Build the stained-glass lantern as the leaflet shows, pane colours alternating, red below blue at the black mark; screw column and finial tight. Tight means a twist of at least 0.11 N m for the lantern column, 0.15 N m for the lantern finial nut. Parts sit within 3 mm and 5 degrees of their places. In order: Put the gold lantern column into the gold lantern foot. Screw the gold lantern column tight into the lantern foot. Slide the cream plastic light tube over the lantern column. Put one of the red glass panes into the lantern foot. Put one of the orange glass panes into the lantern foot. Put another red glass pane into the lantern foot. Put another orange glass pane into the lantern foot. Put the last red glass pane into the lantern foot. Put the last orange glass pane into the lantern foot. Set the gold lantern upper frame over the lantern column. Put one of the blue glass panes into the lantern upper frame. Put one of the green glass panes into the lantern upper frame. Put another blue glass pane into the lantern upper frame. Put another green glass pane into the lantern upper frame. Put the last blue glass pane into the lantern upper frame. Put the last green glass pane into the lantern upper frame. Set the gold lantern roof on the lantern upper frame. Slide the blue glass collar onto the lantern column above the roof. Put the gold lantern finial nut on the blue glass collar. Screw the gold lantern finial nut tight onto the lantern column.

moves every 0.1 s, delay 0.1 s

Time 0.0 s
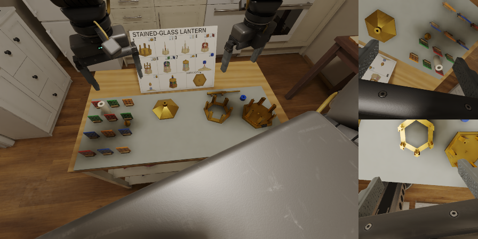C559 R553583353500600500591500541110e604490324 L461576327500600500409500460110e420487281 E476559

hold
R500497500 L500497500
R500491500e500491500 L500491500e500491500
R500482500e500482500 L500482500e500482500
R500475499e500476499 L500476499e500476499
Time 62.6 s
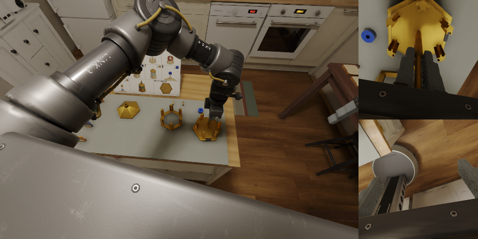C559 R617583295500600500597500474110e638490240 L540647341500600500471500404013e488543338 E515559

L499499500500554500500e500502500
L499499500500554500500
L499499500500554500500e504492497
L500499500500555500500
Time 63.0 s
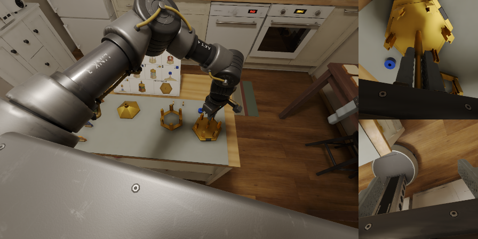C559 R617584295500600500597500474110e638490241 L541647341500600500408500461013e489543338 E515559

L500499500500542500500
L499499500500521500500
hold
hold
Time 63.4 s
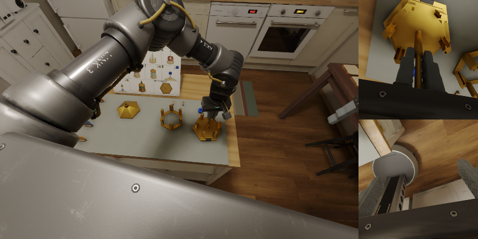C559 R617584295500600500597500474110e638490241 L540647341500600499400500499013e490540337 E515559

hold
L500499500500479500515
L500499500500457500509
L500499500500447500500
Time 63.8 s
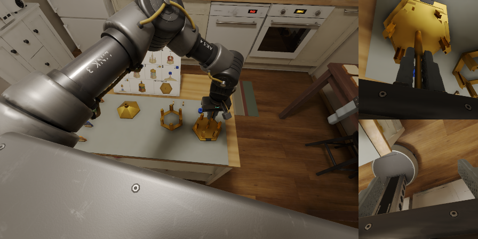C559 R617584295500600500597500474110e638490241 L540647341500600500402500480013e489542338 E515559

L499500500500446500500
L499501500500446500500
L500501500500446500500
L500500500500446500500
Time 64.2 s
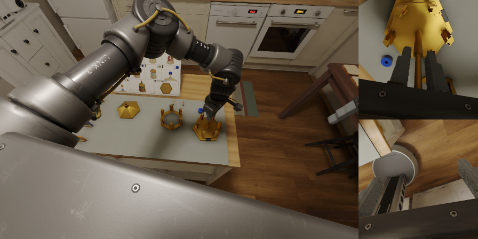C559 R617584295500600500597500474110e638490241 L541647341500600500444500417022e486549340 E515559

L500500499500446500500
L500500499500446500500
L500500500500446500500e499507501
L500500501500446500500
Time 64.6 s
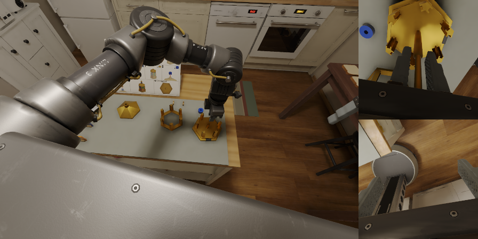C559 R617584295500600500597500474110e638490240 L541647341501600500519500402022e485554340 E515559

L500499500500446500500e501498500
L500500500500446500500
L500500499500446501500e502499498
L499500499500446500500e501499500
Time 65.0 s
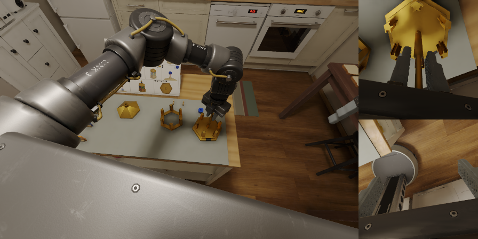C559 R617583295500600500597500474110e638490240 L541647341500600500587500451022e485554340 E515559

L499499500500446500500e500496500
L499500500500446500500e500499500
L500500500500446500500e502502500
L501500500500446500500e501500499
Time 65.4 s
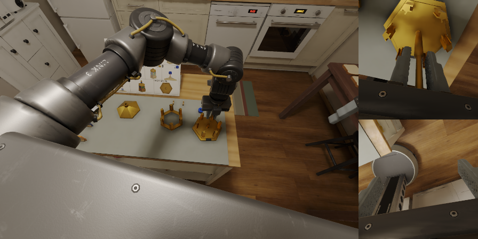C559 R617583295500600500597500474110e638489240 L540647341500600500599500516022e485554340 E515559

L500500500500446500500e501502500
L500499500500446500500e501500500
L499500500500446500500e499501500
L499500500500446500500e501498500
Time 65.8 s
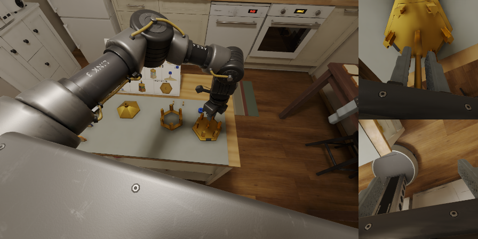C559 R617583295500600500597500474110e638490241 L541647341500600500559500581022e485554340 E515559

L499500500500446500500e501498500
L500500500500446500500e501501500
L500500500500445500500e500502500
L500500499500445500500e500502500
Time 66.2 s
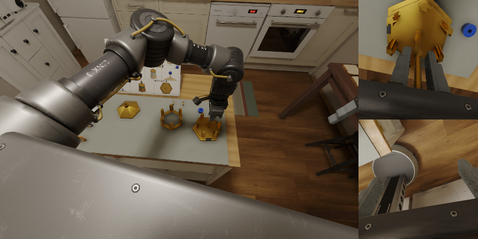C559 R617583295500600500597500474110e638490240 L541647341500600500485500599022e485554340 E515559

L500499500500454500478e500501500
L500500500500490500500
L500500500500529500500e504489499
L499500499500551500500
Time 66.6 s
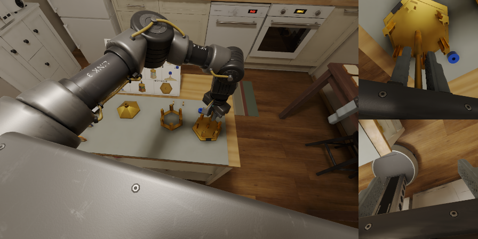C559 R617583295500600500597500474110e638490240 L541647341500600500450500587013e486552340 E515559

L499500500500556500500
L499500500500556500500e505483498
L499500500500556500500
L499500500500556500500
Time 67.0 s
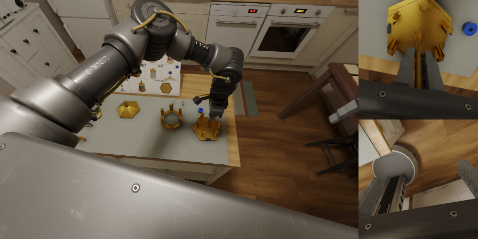C559 R617583295500600500597500474110e638489241 L541647341500600500527500596013e488546339 E515559

L499500500500555500500e504492497
L499500500501555500500e501498499
L499500500501555500500e500500500
L500500500500556500500e500501500
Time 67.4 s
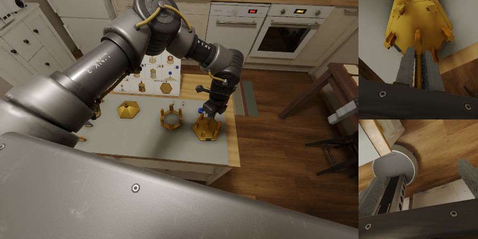C559 R617583295500600500597500474110e638489240 L540647341500600500588500548013e488544338 E515559

L500500500500556500500e499502501
L500500500500556500500e499500501
L500500500500555500500e500499500
L500500500500556500500e499499501
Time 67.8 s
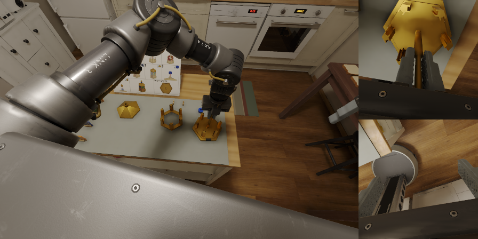C559 R617583295500600500597500474110e638490240 L541647341500600500596500471013e489544338 E515559

L500500500500556500500e499499501
L500500500500556500500e499499501
L500500500500555500500e499500501
L500500500500555500500e499500501
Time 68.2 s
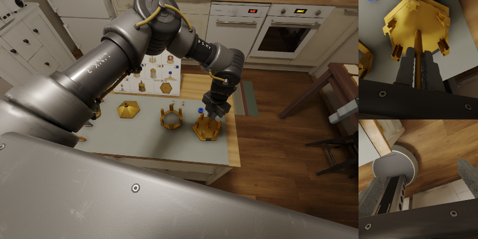C559 R617583295500600500597500474110e638489240 L541647341500600500546500411013e489544338 E515559

L500500500500556500500e499499501
L500500500500555500500e499499501
L500500500500556500500e499500501
L500500500500556500500e499500501
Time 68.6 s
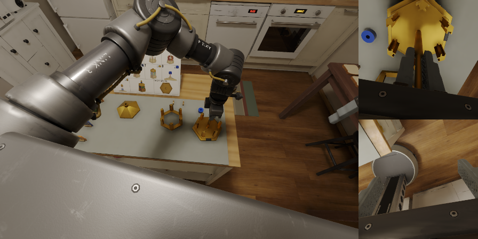C559 R617583295500600500597500474110e638489240 L540647341500600500469500405013e489544338 E515559

L500500500500552500500
L500500500500533500500e499499501
L500500500500513500500
hold
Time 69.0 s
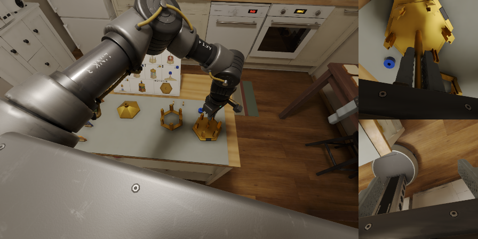C559 R617583295500600500597500474110e638490241 L541647341500600500421500438013e489544338 E515559

hold
L500500500500517500500e499501501
L500500500500534500500
L500500500500543500500
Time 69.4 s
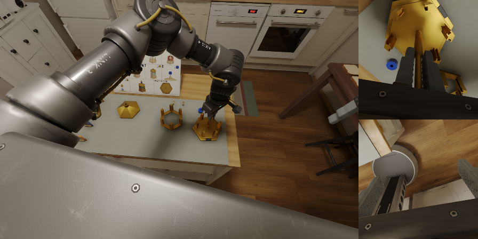C559 R617583295500600500597500474110e638489240 L541647341500600500413500451013e489544338 E515559

L500500500500540500500
L500500500500526500500
hold
hold
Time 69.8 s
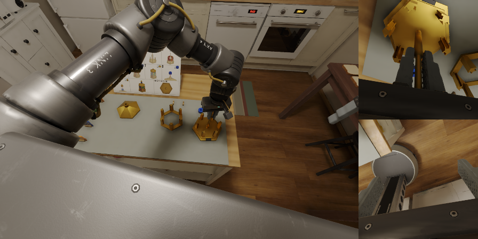C559 R617583295500600500597500474110e638490241 L541647341500600500400500495013e490541337 E515559

hold
L500500500500500500514
L500500500500500500513
hold
hold
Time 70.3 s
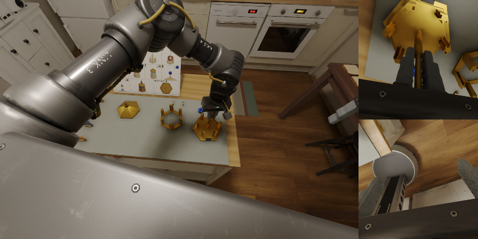C559 R617583295500600500597500474110e638490240 L541647341500600500400500495021e490541337 E515559

hold
hold
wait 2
L499489500
L499477500
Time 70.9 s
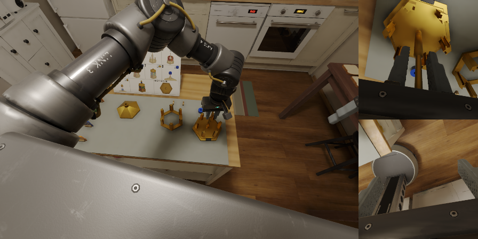C559 R617583295500600500597500474110e638490240 L540646341500600500400500495026e490540337 E515559

L500466500
L500463499
L500460500
L498460500
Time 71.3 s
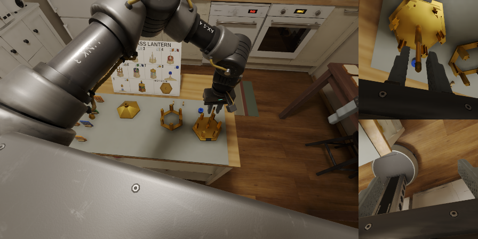C559 R617583295500600500597500474110e638490241 L541631341500600500400500495026e487529336 E515559

L490462501499494500500
L479466504498487500500
L463475507497481500500
L451484510496477499522
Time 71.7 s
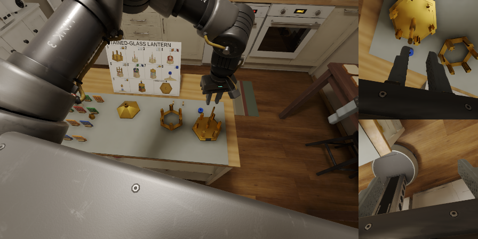C559 R617583295500600500597500474110e638490241 L530617343501600498403500475026e476519339 E515559

L443491512496473499500
L443496511496471499500
L443500510496469498500
L444501511497468498500
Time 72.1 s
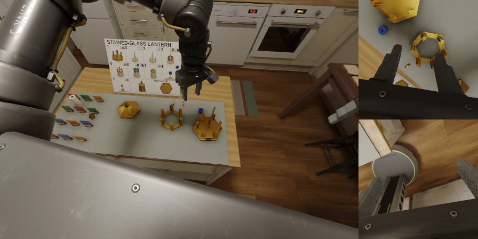C559 R617583295500600500597500474110e638490240 L509615347505600494419500442048e450519346 E515559

L444503511497467498500
L444504511497465497500
L445506511497464496500
L446506512498464496500
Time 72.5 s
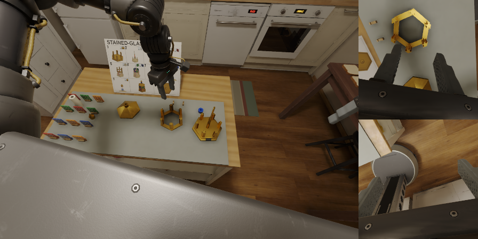C559 R617583295500600500597500474110e638490240 L486617352513599494457500410048e422524345 E515559

L448507512499465496500
L450507512499465496500
L450507512500464496500
L451507512501464496500e449511474
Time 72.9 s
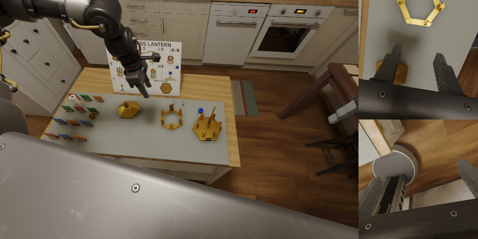C559 R617583295500600500597500474110e638490240 L465619357520598501507500400048e397530338 E515559

L450508512501465496500
L450509512501465496500
L449510512502464496500
L449510513503464497500
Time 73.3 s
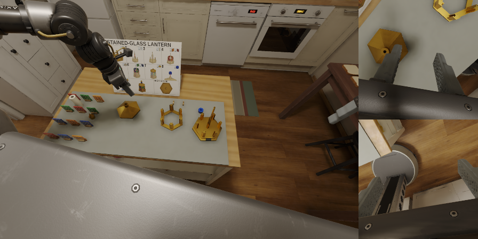C559 R617583295500600500597500474110e638490240 L444623362522596514555499417048e378536326 E515559

L449510513503465498500
L448510513503464498500e472511471
L448511512504464498500e477509473
L446511513505464498500
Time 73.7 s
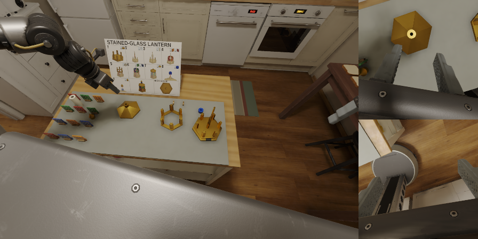C559 R617583295500600500597500474110e638490240 L423627368515595528589499455048e366542314 E515559

L444512513505465499500
L443513513505465500500
L443515512504465501500
L442515512504466501500
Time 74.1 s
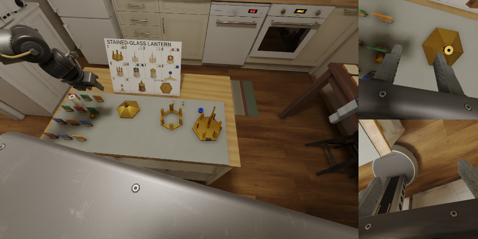C559 R617583295500600500597500474110e638489240 L399633373499592538600500504048e361546306 E515559

L442515512504467501500e497505496
L442516511504468502500
L442518511504470502500
L444521510503472502500
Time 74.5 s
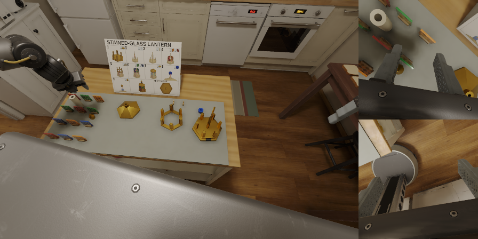C559 R617583295500600500597500474110e638490241 L372641379478590537585499553048e360549305 E515559

L449522509503476502500
L457522508502480503500
L471519505501486502500
L485515503501492501500
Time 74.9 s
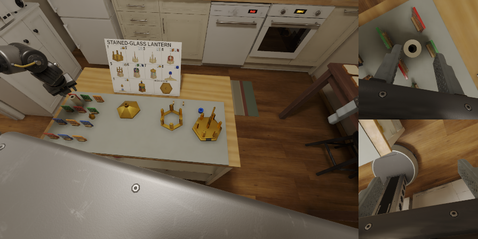C559 R617583295500600500597500474110e638490240 L357649381467589532569500572048e363552310 E515559

L495508501501497501500
hold
hold
hold
